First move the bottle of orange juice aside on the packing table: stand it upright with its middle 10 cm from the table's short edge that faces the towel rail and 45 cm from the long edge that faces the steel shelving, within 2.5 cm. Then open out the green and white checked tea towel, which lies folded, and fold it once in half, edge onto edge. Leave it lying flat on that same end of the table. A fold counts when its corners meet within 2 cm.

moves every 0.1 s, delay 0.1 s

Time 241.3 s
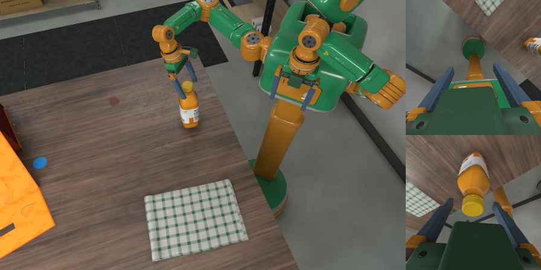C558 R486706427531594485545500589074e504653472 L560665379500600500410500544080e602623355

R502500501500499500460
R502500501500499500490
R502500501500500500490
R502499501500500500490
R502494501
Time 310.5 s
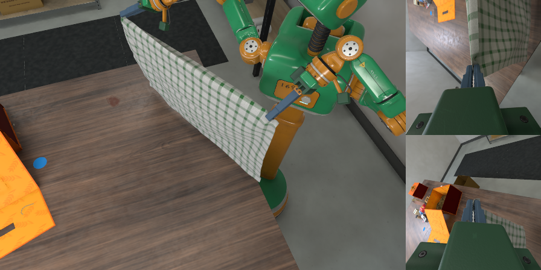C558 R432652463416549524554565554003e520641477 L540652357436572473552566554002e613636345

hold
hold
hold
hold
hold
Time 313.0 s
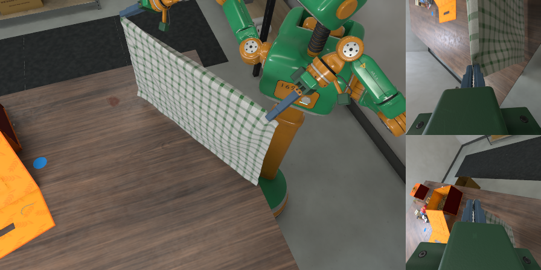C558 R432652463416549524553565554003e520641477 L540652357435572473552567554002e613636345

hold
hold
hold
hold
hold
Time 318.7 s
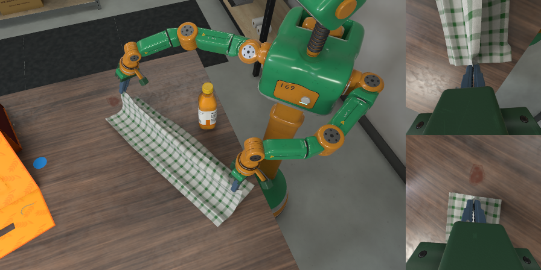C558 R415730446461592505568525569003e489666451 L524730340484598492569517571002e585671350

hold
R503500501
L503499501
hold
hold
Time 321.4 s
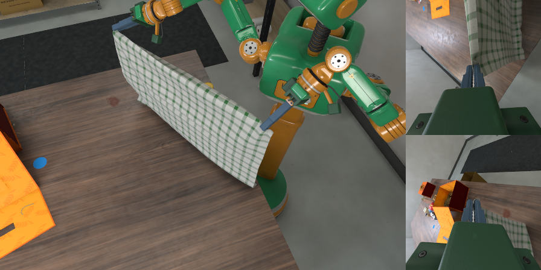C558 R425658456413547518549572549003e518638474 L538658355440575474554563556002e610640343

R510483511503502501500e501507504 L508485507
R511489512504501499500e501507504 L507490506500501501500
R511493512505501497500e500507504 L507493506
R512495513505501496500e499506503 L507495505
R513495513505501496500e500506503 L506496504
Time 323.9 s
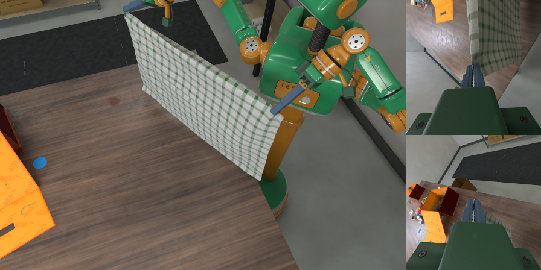C558 R435649466418550527555561557003e519644478 L543650360438574475553564555002e613634346

hold
hold
hold
hold
hold
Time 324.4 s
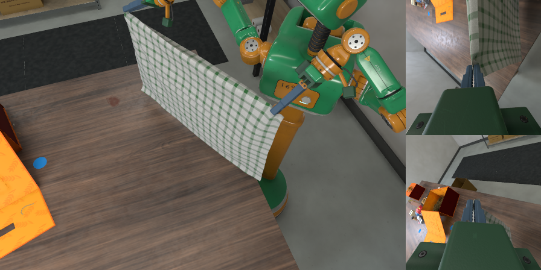C558 R435649466418550527555561557003e519644478 L543650360438574475553564555002e613634346

hold
hold
hold
hold
hold
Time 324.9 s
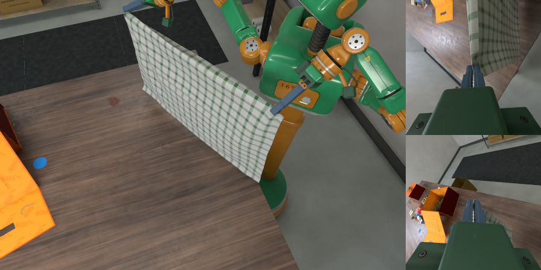C558 R435649466418550527555561557003e519644478 L543650360438574475553564555002e613634346

hold
hold
hold
hold
hold
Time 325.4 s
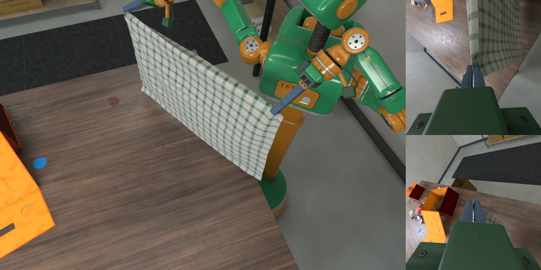C558 R435649466418550527555561557003e519644478 L543650360438574475553564555002e613634346

hold
hold
hold
hold
hold
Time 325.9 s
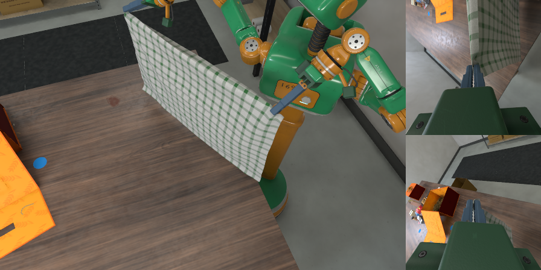C558 R435649466418550527555561557003e519644478 L543650360438574475553564555002e613634346

hold
hold
hold
hold
hold
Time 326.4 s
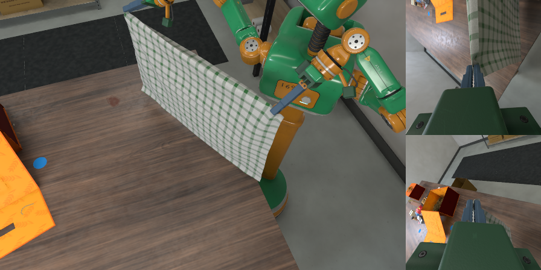C558 R435649466418550527555561557003e519644478 L543650360438574475553564555002e613634346

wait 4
R487501486494500505500e485508496 L488501485496500504500
R472504471489499509500 L473504470492499506500
R467512465488497508500 L468513465492498505500
R471521468490496505500 L471522467495498503500
R477531473494495501500 L477531473498498500500
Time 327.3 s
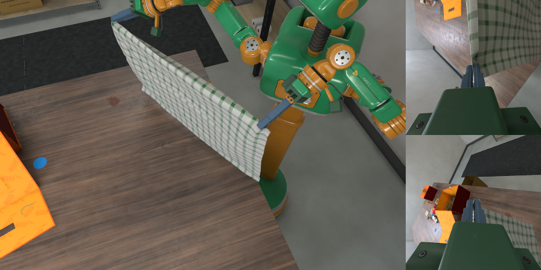C558 R424653455413545519548573548003e511648475 L532654349434568469549571551002e610638344

R482537478497494497500 L483538478499498498500
R483538479499493494500 L484540479499498498500
R481538478499493492500 L482539477499498499500
R479538476500493491500 L479538475497499500500
R478537475500493490500 L478538474496499502500
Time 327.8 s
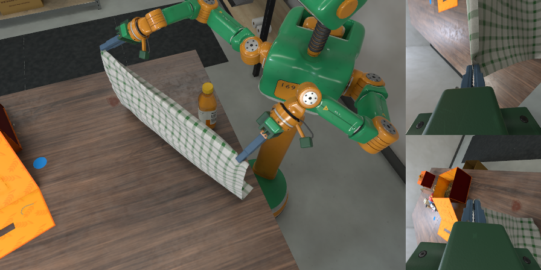C558 R412673443416554507550571550003e502653470 L520673336436569466549570551002e605649341

R477536475500494490500 L478538475496499503500
R478535476500494490500 L480537476496499502500
R480534478501494491500 L481536478499499498500
R481533479500495493500 L482535479503498495500
R483532480498497498500 L484532481504498494500
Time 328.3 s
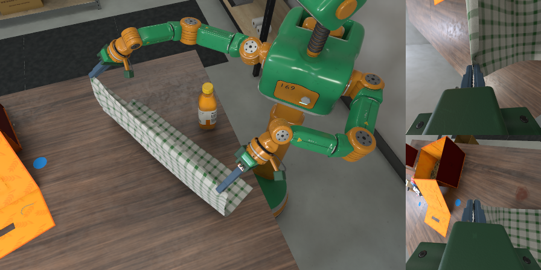C558 R399693430427569499556560557003e490661453 L508693323437569464549571550002e598661342

R485531481496500504500 L485530482504498493500
R487527485495502508500 L488527485501498497500
R490524487493502511500 L491524487495499504500
R496520492494502508500 L496521492494500506500
R504517499 L503518499
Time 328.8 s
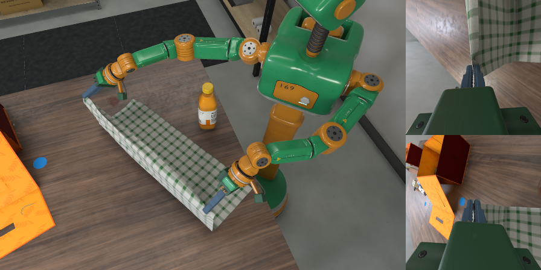C558 R390708421421561494550570551003e486670443 L499708314441571463550569552002e585667350

R511514508502499496500 L510515507502500497500
R516511515506497490500 L516511515506499492500
R520510519508497487500 L520509520509499489500
R522510522508497486500 L522510522510499488500
R524512522508496485500 L523512523511499487500
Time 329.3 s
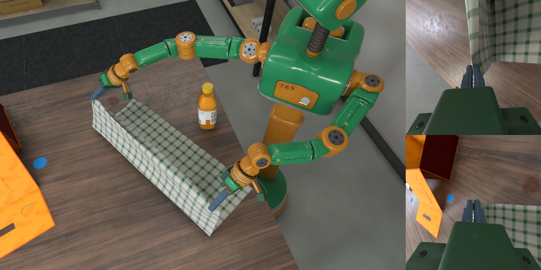C558 R396715426430571497557559557003e487670445 L504715320448580468556559558002e587670349

R525514522507496486500 L524515523511498486500
R526518523506497487500 L525518524511499485500e493496507
R527521525506498487500 L526520525511499485500
R528522526505498487500 L526521526511498485500
R529523526505498487500 L527522527511498484500
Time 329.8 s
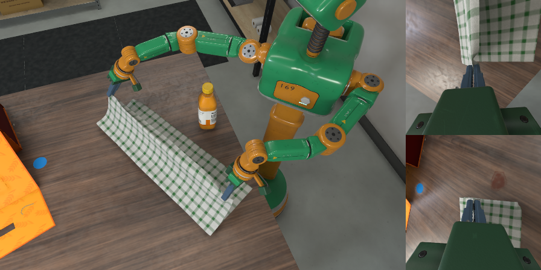C558 R407724438448586502565538566003e488667449 L516725332471594484566532568002e585669350

R523517520503499490500 L521516520508499488500
L511507510
hold
R504499500
R504499500501500500500 L503499501
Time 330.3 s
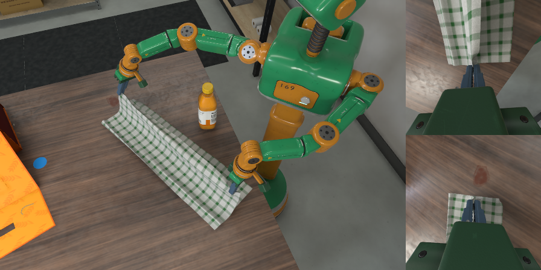C558 R413730444458591504567528568003e489666451 L522731338484598492569517571002e583671353

hold
hold
hold
hold
hold
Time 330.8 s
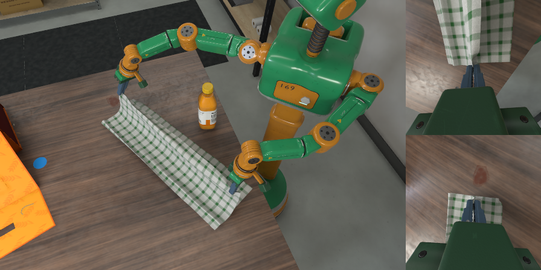C558 R413730444458591505567528568003e489666451 L522730338484598492568517571002e583671352

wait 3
R491487489498501506500 L494490492496501506500
R480475477496502511500 L485480482491501513500
R476470471495502514500 L482476478489501516500
R475471471494502515500 L481477478490502516500
R476475472493503515500 L482479480491502514500
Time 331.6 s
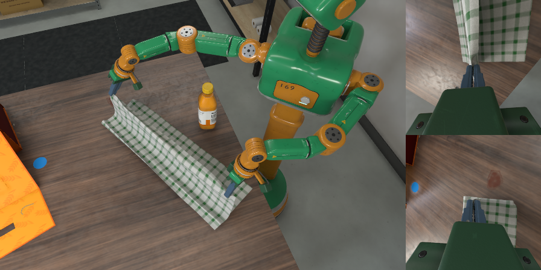C558 R406722436448585502565539565003e488668448 L516724332470594482566534567002e586669349

R478480475492503515500 L484482482491501512500
R480486478491503516500 L485487484492500510500
R482491480490504517500 L486490485494500508500
R483494481490504517500 L488492485494501506500
R484494482489504517500 L488492486494501506500
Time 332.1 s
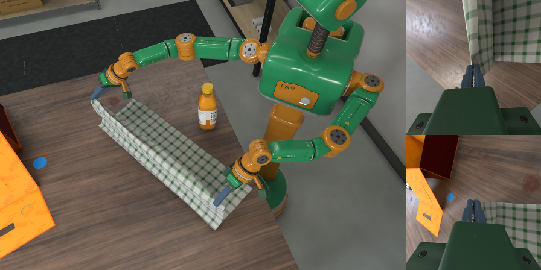C558 R394713424427568495555563554003e487671444 L507715322452583471558555560002e587668348

R485494482489504517500 L488493486495500506500
R487495483490503516500 L490494487495500506500
R495499490 L497499494
R503504500499500502500 L504505501499500501500
R510505508504499495500 L510507508502500498500
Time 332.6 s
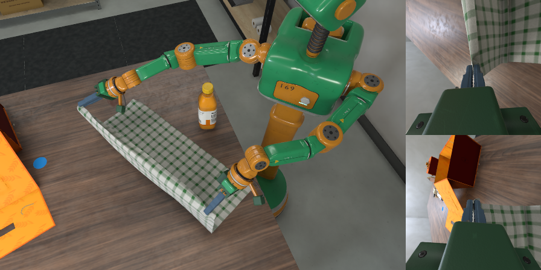C558 R385712415412546491539583539003e487676439 L500712315444575466553565555002e584668351

R515505513507498491500 L514506513503500496500
R518505516508497488500 L517505516504499495500
R519506518509496486500 L518505517505499494500
R519506518510496485500 L519506518506499493500
R520507518510496485500 L519508518507499492500e501496499
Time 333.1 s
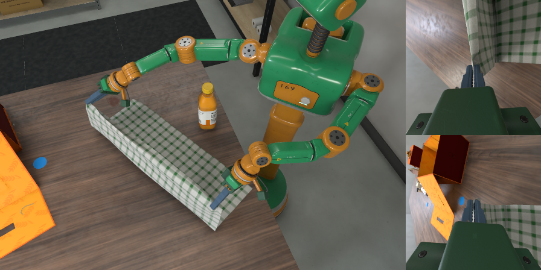C558 R391715421421561493550571550003e487672443 L506716321449580469557558558002e588670348

R522510518509496485500 L520511519508499491500e500496500
R524514521508497485500 L522514521508499489500
R526519524507497486500 L525519524509499487500
R528523525506497486500 L526523526510499485500
R528525526506497486500 L527524527511499484500
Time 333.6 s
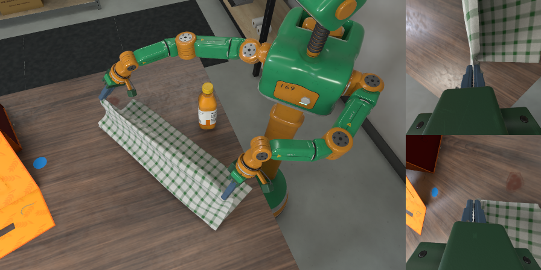C558 R401722431440580499562547563003e487670446 L516723331465591479564539566002e589669347

R527523525505498487500 L525523525511499485500
R519514516504499491500 L517514516507499490500
R510505506 L508504507
hold
L503500500
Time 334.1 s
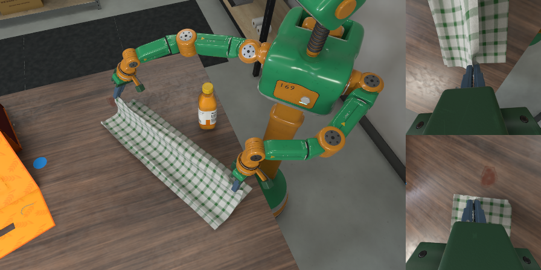C558 R410731440454589503566532568003e488670448 L524732341484598492568517571002e586672350

R504499501
hold
hold
hold
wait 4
R505478503500501506500 L504477503497501505500
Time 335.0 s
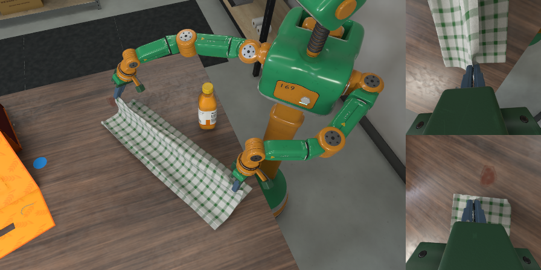C558 R410731440455589504567531568003e488670448 L525732340484598492568517571002e586672349

R507457505499503511500e512462532 L506455505494501511500
R511447507499504513500e517459529 L508445506493501513500
R510446507498504514500 L508445505493501513500
R508446505498504514500 L506446505493502513500
R505447504497505514500 L504447504493502513500
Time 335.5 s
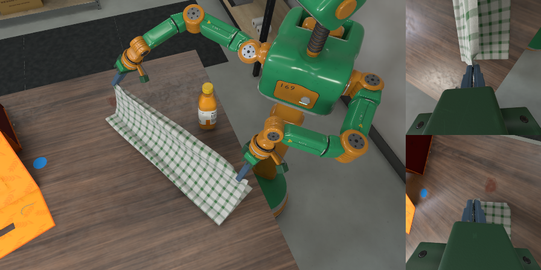C558 R412710442439579506563544564003e495652460 L527711343467593483565536567002e597664342

R503447504497505514500 L503447504493502513500e516476496
R504446505497505515500 L504446505493502513500e514476498
R505445506496506515500 L505445505493502511500
R505446505495506515500 L506447505494502510500
R500459500495504512500 L501460500494502509500
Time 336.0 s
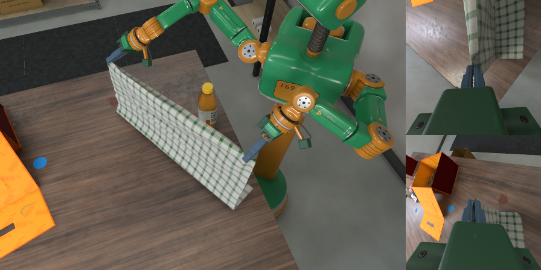C558 R415682444421561508555563556003e505640467 L529682345446580473556558559002e605653340

R494477494495502508500 L494477493494502508500
R483502484496498501500 L484502483493501507500
R475523475499495495500 L477525475492500507500
R472533471500494493500 L474535471493499506500
R473535471499494494500 L475537471494499505500
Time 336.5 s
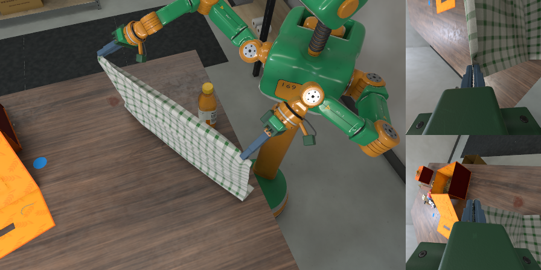C558 R409675439417556504550570551003e501642463 L523676339435568466549572550002e606654339

R475535473495497501500 L475536471498499500500
R476535474491500509500 L476536472502498495500
R478531475489501513500 L477533474504497493500
R480528477489501513500 L478529476504497493500
R480527477489501513500 L479529477
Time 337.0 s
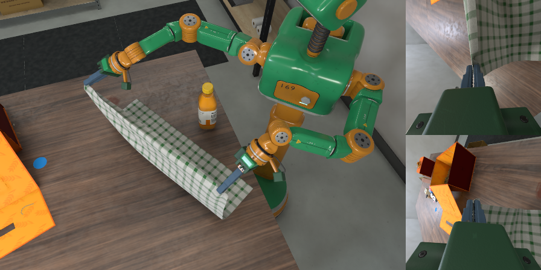C558 R394695424415553496546577545003e489660452 L508695323439571464550570552002e596663342

R478529477488501513500 L479533475496499503500
R485534481491500510500 L484537480493500506500
R501540493499499503500 L500541495499500500500
R515541509506499495500 L515541512506499493500
R524536521510499490500 L525536524509498489500
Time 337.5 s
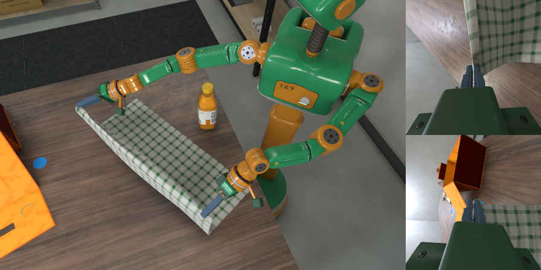C558 R385714414408538490533588533003e488681438 L498714313440571463550570552002e585671351

R529532527512499487500 L530532530510499488500
R531530530512499486500 L533529532510499488500e509505493
R531529530512499486500 L533528532511499487500e507505496
R530528528511498485500 L531527529511499486500e502507501
R528527525510498484500 L527527526510499486500e498507505
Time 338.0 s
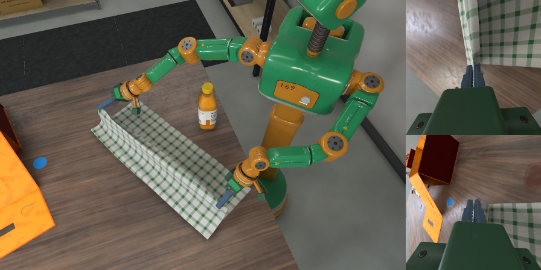C558 R397731427418558497549572550003e489677449 L512732327456586474560549563002e590677348

R527525524509497485500 L525526525509499486500
R522520520507497487500 L520520520508499488500
R514510512 L512511512
R507502503502500497500
hold
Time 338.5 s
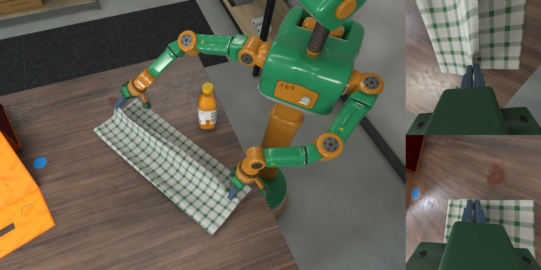C558 R407743437433574502559552561003e489673451 L522743338475596487567527569002e588680350

hold
hold
hold
hold
R502499502 L502499501
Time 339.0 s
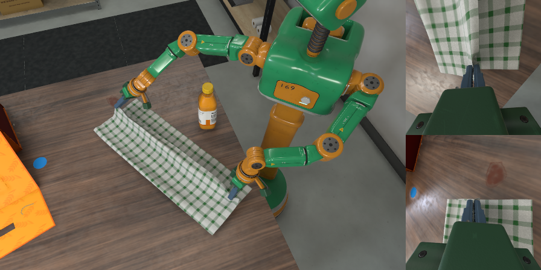C558 R407743437434575503560551561003e489673451 L522743338475596487567527569002e588680350

hold
hold
R503498501
hold
hold
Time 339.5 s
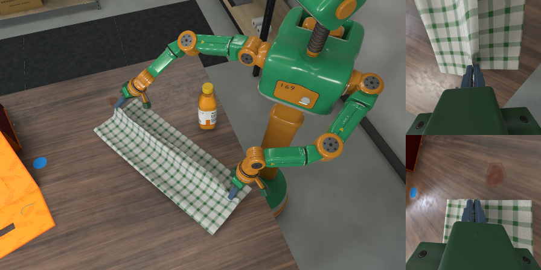C558 R407743437434575503560551561003e489673451 L522743338475596487567527569002e588680350

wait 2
R509501505505499497500 L507502505503499498500
R515503510510497493500 L513504509506499496500
R518503512512496491500 L515505511507499495500
R518503512512496491500 L515505512507498495500
R518504512513496491500 L515505512506498495500
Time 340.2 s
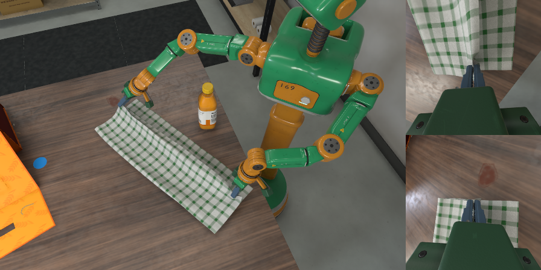C558 R411744440440579510562539569003e489671451 L525745340480598493568519571002e589681350

R518505512513496491500 L515506512506499495500
R517505513513496491500 L515507511507499495500
R517506512512496491500 L515508511507499496500
R517506512512496491500 L515508511507499496500
R517505512512497492500 L514508511506499495500
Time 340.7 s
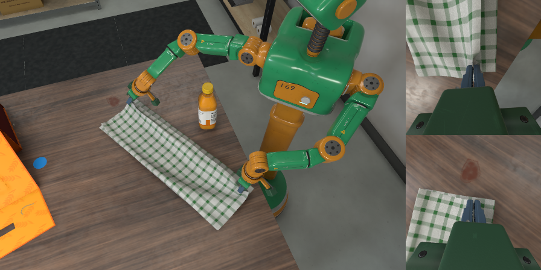C558 R419747446452584524560511579003e489672451 L532749346488599504567505574002e591683349

R511502508508498495500 L510505507504499497500
L505501503
hold
hold
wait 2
R500505500500500502500 L502505500
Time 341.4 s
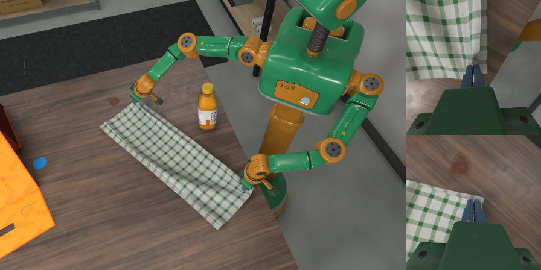C558 R423749449458585533558497581003e489675450 L536751349492599510566498575002e592684349

R497510500501500503500 L501510500
R495511499 L500512499
R495510499 L500511499
R496508499 L501509499
R497506499 L501507500
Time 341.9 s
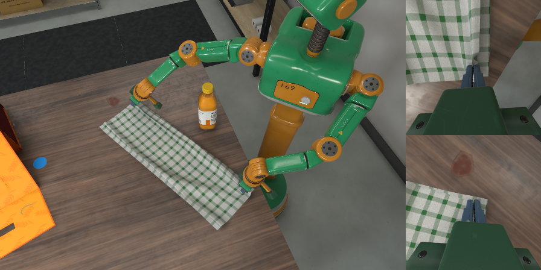C558 R421754449457584534558497581003e490681446 L535756348492599510566498575002e590686352

R499504499 L502505500
R501502500500500501507 L502503500500500500514
R503500503 L504503502500500500508
R505500504501500500511 L505502504500500500515
R505500504 L505502504
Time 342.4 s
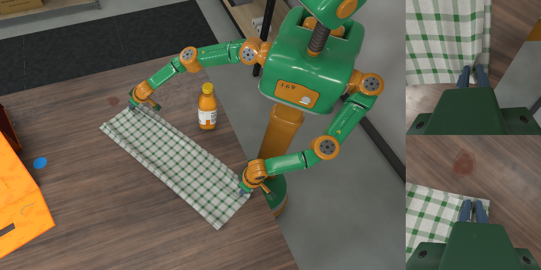C558 R420756449457584534558498581009e490684443 L535757349492599510566498575015e589687353

R506500505500500500510 L506502505500500499517
R506499506 L506502505
R505500506500500500511 L506502505501500500510
R505500505 L506502506
R506500505500500499497 L506502505
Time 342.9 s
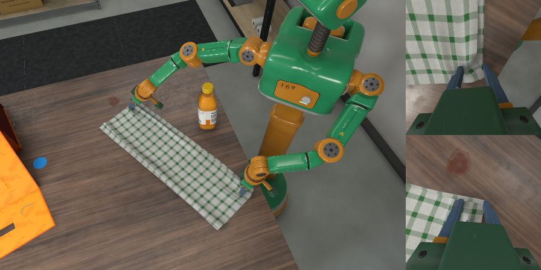C558 R421756452456583534558497581041e490682447 L537757351492599509566499575041e592688351

R505499504
R503497502500500500500 L503500503
R502490502 L503492503
R502481501 L501482503
R503474501 L494475508e492485498
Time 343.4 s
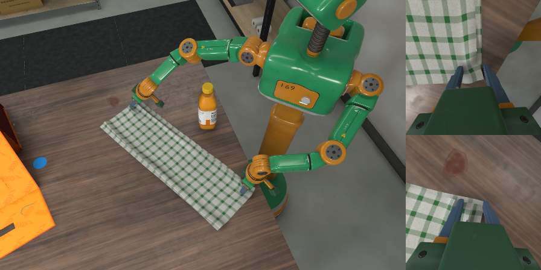C558 R422755453456583534558497582038e490679449 L538756352492599510566498575041e594688350

R504473501500501500505 L488474514
R503483502 L492483512
R502494502500500499497 L498494505500500500500
L501499501
hold
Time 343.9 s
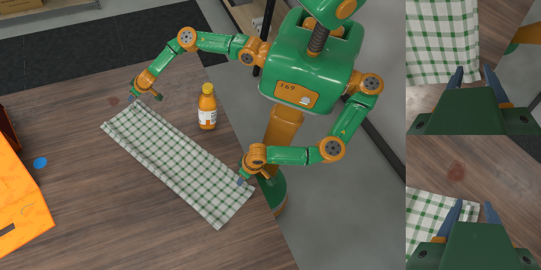C558 R422745453457583534558497581041e489669452 L534747356492599510566498575041e591683349

hold
hold
hold
R499483504 L507484495
R497468506 L513468489
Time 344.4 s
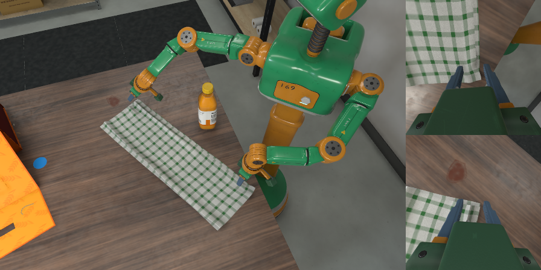C558 R422745453457584534558497581040e489670452 L534747356492599510566498575041e591683349

R497461507 L517462486
R497461507 L517462486
R496461508 L516462487
R495462508 L516462487
R495463508 L516462487
